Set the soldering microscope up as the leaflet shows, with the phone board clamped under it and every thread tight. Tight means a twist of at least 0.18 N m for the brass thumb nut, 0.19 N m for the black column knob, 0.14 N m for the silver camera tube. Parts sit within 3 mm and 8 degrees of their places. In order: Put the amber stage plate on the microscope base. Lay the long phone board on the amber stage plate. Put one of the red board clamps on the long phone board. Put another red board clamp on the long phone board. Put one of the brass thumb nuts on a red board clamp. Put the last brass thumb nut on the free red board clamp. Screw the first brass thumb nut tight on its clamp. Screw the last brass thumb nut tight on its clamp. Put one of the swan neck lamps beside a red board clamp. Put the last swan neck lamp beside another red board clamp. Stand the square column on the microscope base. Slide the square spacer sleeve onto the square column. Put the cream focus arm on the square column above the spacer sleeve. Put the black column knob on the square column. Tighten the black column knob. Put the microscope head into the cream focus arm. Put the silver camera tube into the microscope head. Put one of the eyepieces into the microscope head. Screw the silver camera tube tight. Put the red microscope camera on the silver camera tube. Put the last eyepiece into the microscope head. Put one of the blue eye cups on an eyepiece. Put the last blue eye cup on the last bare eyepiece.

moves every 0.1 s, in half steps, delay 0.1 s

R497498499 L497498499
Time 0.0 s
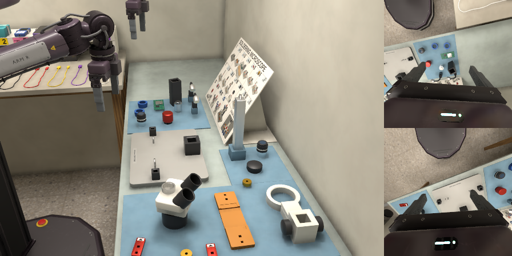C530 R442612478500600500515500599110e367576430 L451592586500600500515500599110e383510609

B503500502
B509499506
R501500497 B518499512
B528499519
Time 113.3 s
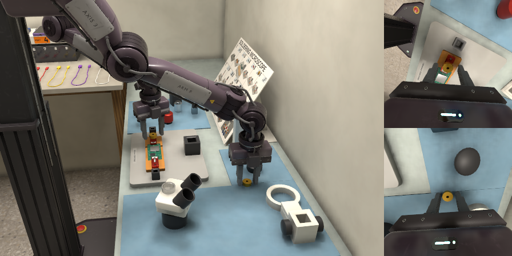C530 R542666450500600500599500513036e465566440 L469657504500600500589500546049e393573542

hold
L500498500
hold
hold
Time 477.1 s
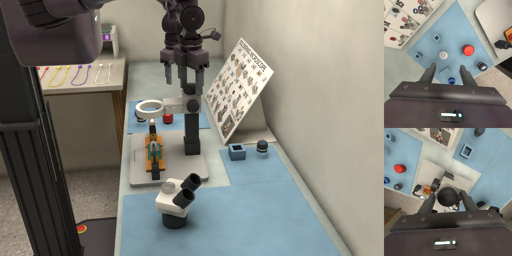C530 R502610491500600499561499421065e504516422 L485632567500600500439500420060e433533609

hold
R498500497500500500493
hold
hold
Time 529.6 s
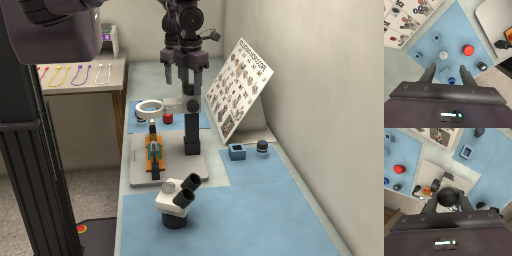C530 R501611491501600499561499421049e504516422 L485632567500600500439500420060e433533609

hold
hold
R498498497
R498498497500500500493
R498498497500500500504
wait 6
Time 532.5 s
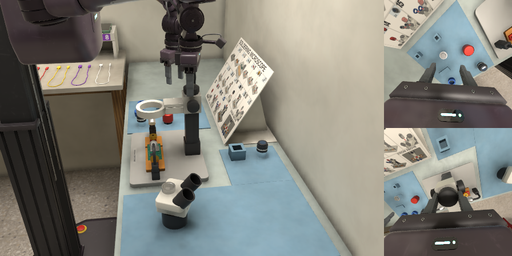C530 R502611491500600499466499406047e505523421 L485632567500600500439500420060e433533609

R498498497499578498500
R498498497499578498500
R498498497500576500500
R498498497500576500500
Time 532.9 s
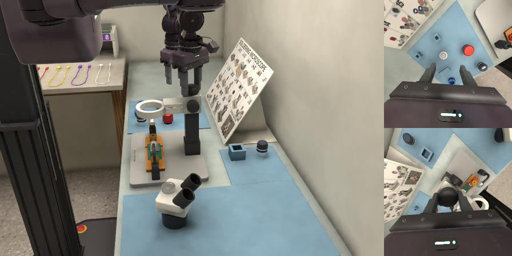C530 R502611491500600499419499441047e505527420 L485632567500600500439500420060e433533609

R499498498500578500500
R499498498500578500500
R498498497500576500500
R498498497500576500500
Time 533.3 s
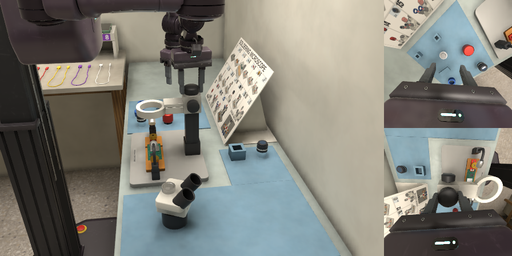C530 R502611491499600499401499490047e505530420 L485632567500600500439500420060e433533609

R498498497499578498500
R498498497499578498500
R499498498500576500500
R499498498502576499500
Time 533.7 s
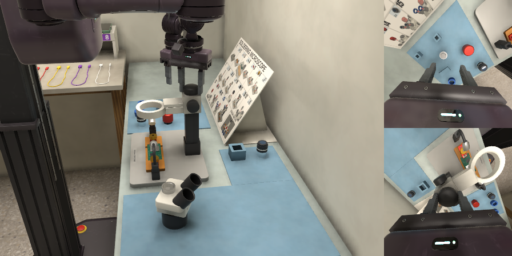C530 R502611491498600500416499554047e505530419 L485632567500600500439500420060e433533609

R499498498501578497500
R498498497499560498500
R499498498499528498500
hold
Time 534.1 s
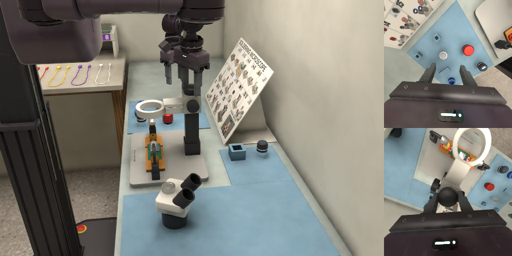C530 R501611491499600501439499579047e505531419 L485632567500600500439500420060e433533609

hold
R498498497500500500524
hold
hold
hold
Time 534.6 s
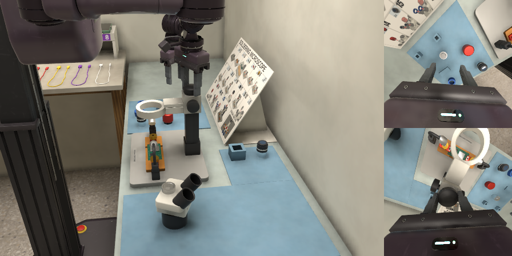C530 R501611491499600501440499580047e505531419 L485632567500600500439500420060e433533609

hold
hold
R499500498
hold
hold
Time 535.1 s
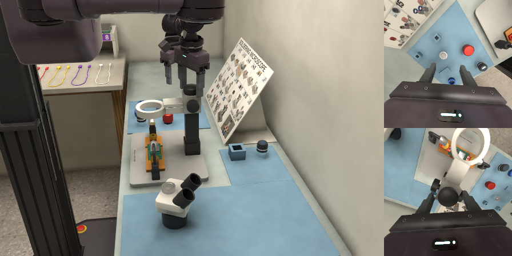C530 R501611491499600500439499580071e505531419 L485632567500600500439500420060e433533609

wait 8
R499498498500486500500
R498498497500462500500
R496498498500446500500
R496500498500440500500
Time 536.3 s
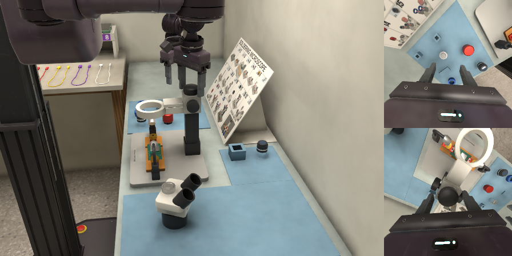C530 R501611491499600500422499562071e505530419 L485632567500600500439500420060e433533609

R498500497500440500500
R501498497500440500500
R499498498500440500500
R498498497500440500500
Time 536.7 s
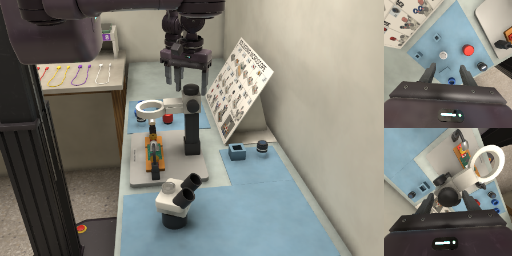C530 R502611491499600499402499520071e505528420 L485632567500600500439500420060e433533609

R498498497500440500500
R498500497502440499500
R498500497502440499500
R498498497500442500500
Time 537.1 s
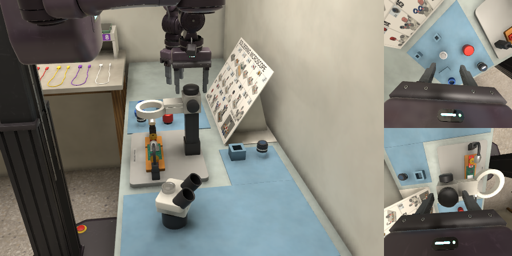C530 R501611491499600499404499473071e505526420 L485632567500600500439500420060e433533609

R499498498500442500500
R501498497500440500500
R499498498500440500500
R499498498500440500500
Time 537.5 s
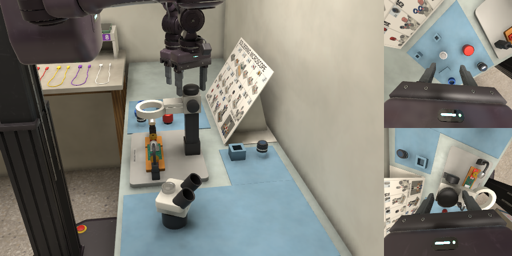C530 R502611491500600499426499433071e505524421 L485632567500600500439500420060e433533609

R498500497500440500500
R498500497500440500500
R499498498500442500500
R499498498500442500500
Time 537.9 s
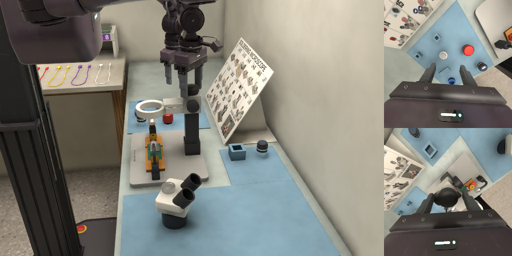C530 R502611491500600498463498407071e505521422 L485632567500600500439500420060e433533609

R499500498500440500500
R499498498500440500500
R497498499502440499500
R496500498502440499500
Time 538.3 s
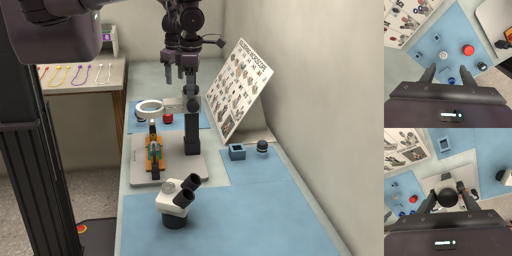C530 R502611491501600499509499400071e505519422 L485632567500600500439500420060e433533609

R498500497500440500500
R498498497500440500500
R498498497500442500500
R499498498500456500500
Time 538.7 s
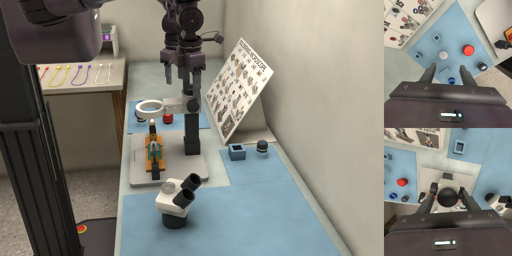C530 R502611491501600499553498415071e504517422 L485632567500600500439500420060e433533609

R499498498500478500500
hold
hold
R499498498
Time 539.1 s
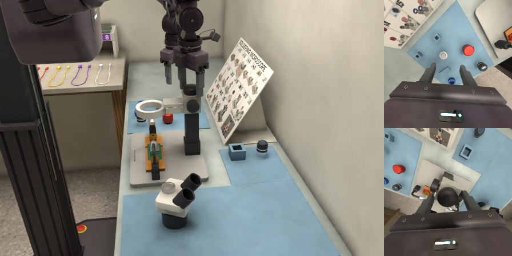C530 R502611491501600499561498421071e504516422 L485632567500600500439500420060e433533609

hold
hold
R499500498
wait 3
R499498498500500500493
hold
hold
R498498497500500500504
hold
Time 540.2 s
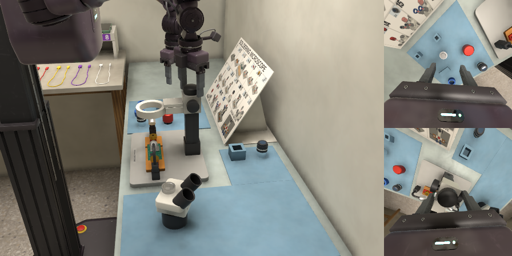C530 R502611491501600499561498421069e504516423 L485632567500600500439500420060e433533609

R498500497502500499493
hold
hold
hold
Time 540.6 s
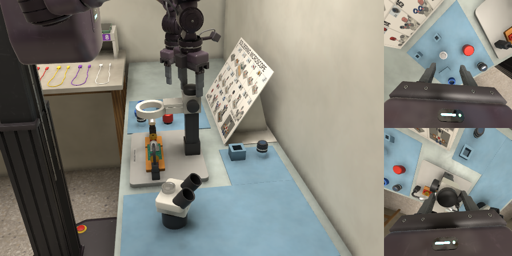C530 R502611491502600499561498421056e504516422 L485632567500600500439500420060e433533609

R497498499500500500493
hold
R499498498500500500493
hold
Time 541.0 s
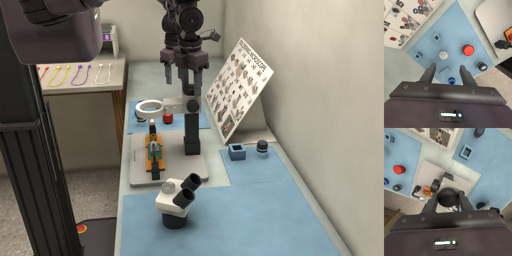C530 R502611491502600499561498421047e504516422 L485632567500600500439500420060e433533609

hold
hold
R498498497500500500493
R498498497500500500504
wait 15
R498498497500518500500
R498498497500550500500
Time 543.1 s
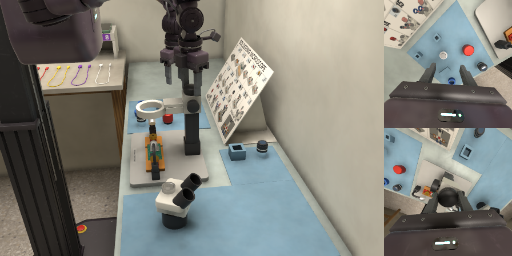C530 R502611491501600499559499419047e504516422 L485632567500600500439500420060e433533609

R499498496500572500500
R499498496500578500500
R498498497500578500500
R498498497500500500500
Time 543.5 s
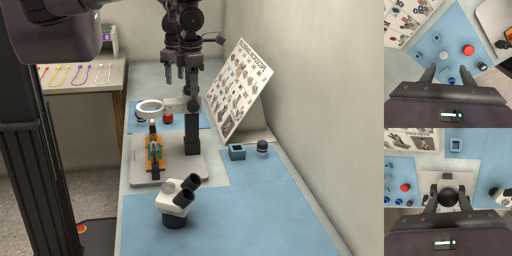C530 R502611491500600499503499400047e505521421 L485632567500600500439500420060e433533609

hold
hold
hold
hold
R498498497500500500524
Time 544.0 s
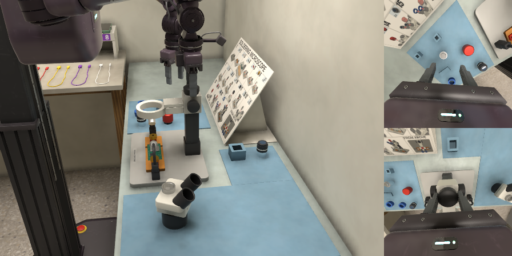C530 R502611491501600499517499401046e505520421 L485632567500600500439500420060e433533609

hold
hold
hold
hold
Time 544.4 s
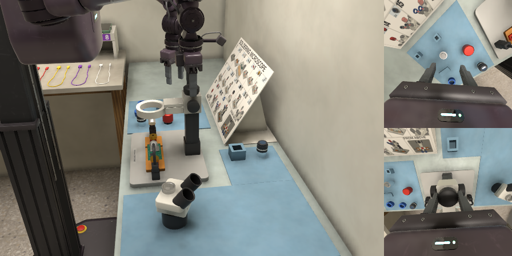C530 R502611491501600499516499401064e505520421 L485632567500600500439500420060e433533609

hold
hold
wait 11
R499500498500498500500
hold
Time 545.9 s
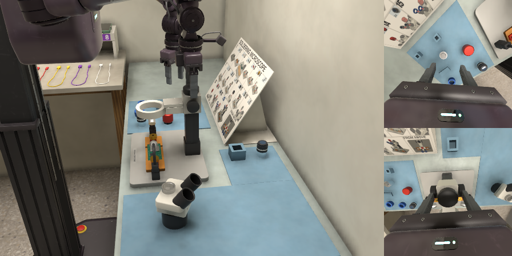C530 R502611491500600499517499401070e505520422 L485632567500600500439500420060e433533609

R496498498500498500500
R496498498
hold
hold
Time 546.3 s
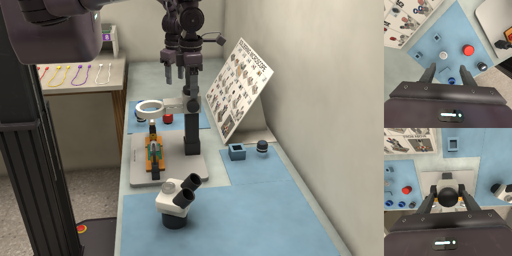C530 R502611491500600499518499402070e505520422 L485632567500600500439500420060e433533609

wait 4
R498498497502500499493
hold
hold
R499500498500500500504
R499500498500500500493
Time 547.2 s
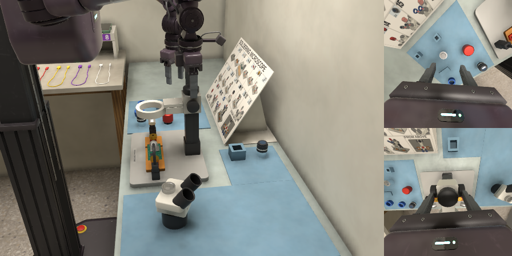C530 R502611491501600499518499402063e505520421 L485632567500600500439500420060e433533609

hold
R498498497500500500493
R498498497500500500493
hold
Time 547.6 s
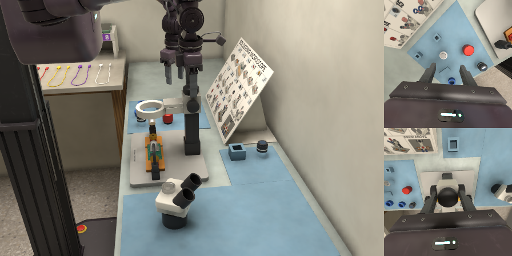C530 R502611491501600499518499402052e505520421 L485632567500600500439500420060e433533609

R498500497500500500493
hold
R498500497500500500493
hold
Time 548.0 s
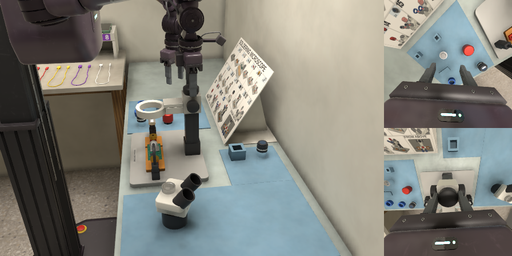C530 R502611491501600499518499402046e505520421 L485632567500600500439500420060e433533609

hold
hold
hold
hold
R499498498
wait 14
R498498497500502500500
R498498497500510500500
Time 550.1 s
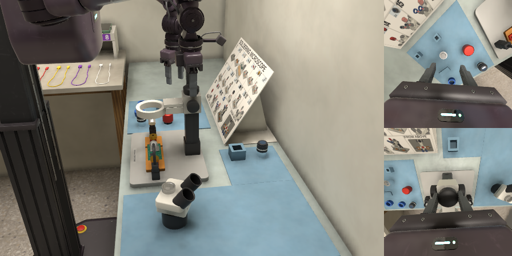C530 R502611491500600499518499402046e505520421 L485632567500600500439500420060e433533609

R498498497500518500500
R498498497500520500500
R499498498500492500500
hold
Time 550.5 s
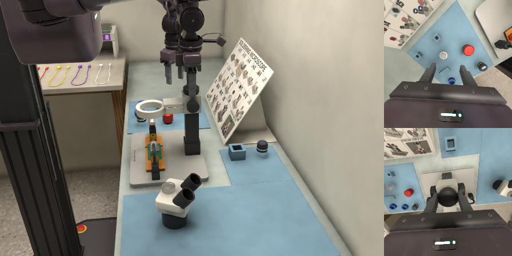C530 R502611491500600499510499401046e505521421 L485632567500600500439500420060e433533609

R498498497
hold
hold
R498498497500498500525
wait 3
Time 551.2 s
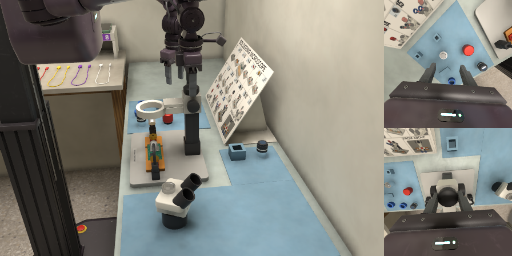C530 R502611491500600499515499401051e505521421 L485632567500600500439500420060e433533609

hold
hold
hold
hold
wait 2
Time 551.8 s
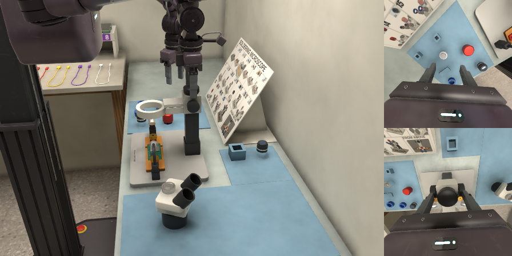C530 R502611491500600499515499401071e505520421 L485632567500600500439500420060e433533609

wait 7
R499488498e498488501
R497474499e496472501
R495460496e493456500
R493452490500500500529e488446493
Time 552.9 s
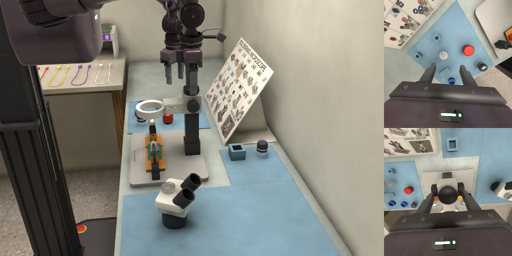C530 R501604491500600499515499401071e504515421 L486632567500600500439500420060e433533609

R494462466502506499500e484444472
R492478438502512499500e480448448
R492496416501516502500e478464431
R488510402501518502500
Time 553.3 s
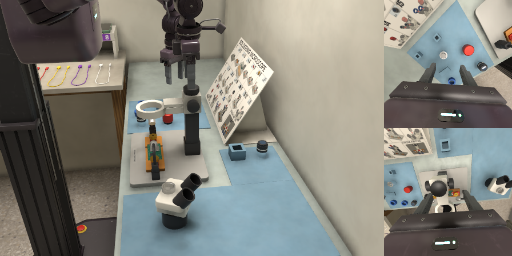C530 R500601476500600500506500400098e499504410 L485632567499600500439500420060e433533609

R488514400500520500500
R488514402500520500509
R486518404500518500500e463514409
R484524405500518500500
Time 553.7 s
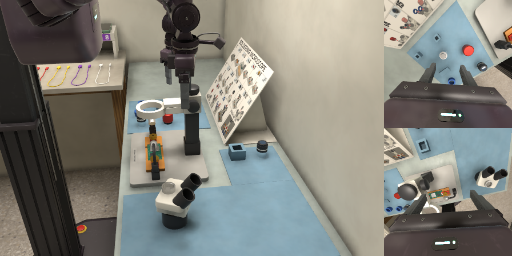C530 R498604457500600500493500400109e492507389 L485632567499600500439500420060e433533609

R485536406500516500500
R485548409500512500500
R484554412500512500500e449538431
R482554416500512500500e443546432
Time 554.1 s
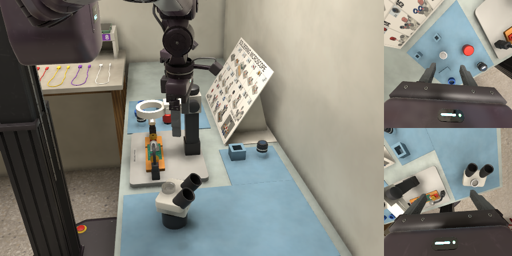C530 R494615437500600501482501402109e481515371 L485632567500600500439500420060e433534609

R485554416500512500500e433560432
R486554415499512498500e424562437
R487548427499512498500 Le504504499
R490538442500510500500
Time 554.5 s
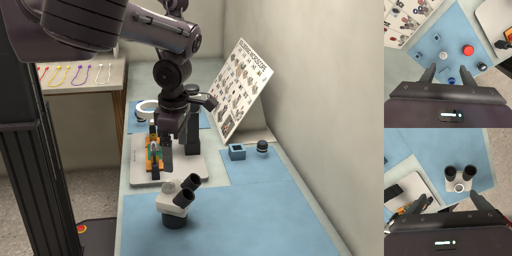C530 R491626419500600501473501404109e464528357 L485632567500600500439500420060e433533609

R495524460500506500500
R496514476
R496508491
hold
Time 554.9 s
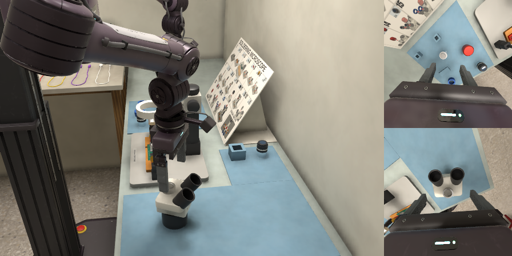C530 R491631413500600501470501405109e458530354 L485632567500600500439500420060e433533609

hold
hold
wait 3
R498498501500502500500
R499498503
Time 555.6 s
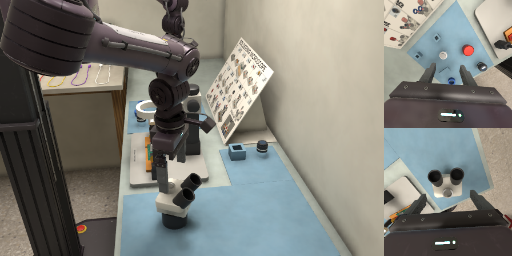C530 R491631413500600501470501405109e458530354 L485632567500600500439500420060e433533609

hold
hold
hold
R499508498
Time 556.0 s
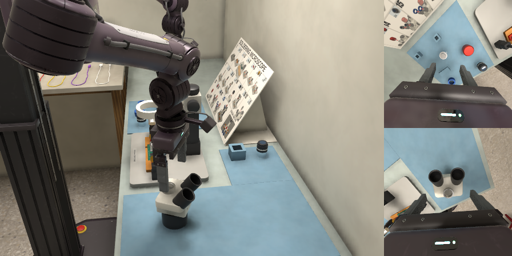C530 R491630414500600501469501405109e458530354 L485632567500600500439500420060e433533609

R500518500
R501530502
R501538504497498499500e525514512
R499542503
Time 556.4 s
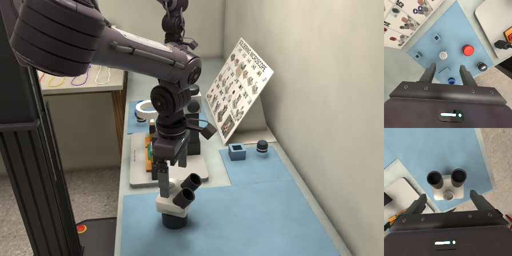C530 R491637414500600500470500405109e462532356 L485632567500600500439500420060e433533609

R498544501500500500500
R500540500
R497536499
R497532499
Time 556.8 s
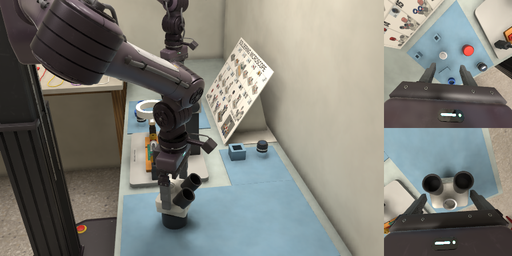C530 R491646414500600500470500405109e466535358 L485632567500600500439500420060e433532609

R499526498
R500518500
R498510501
R498504501e500508500
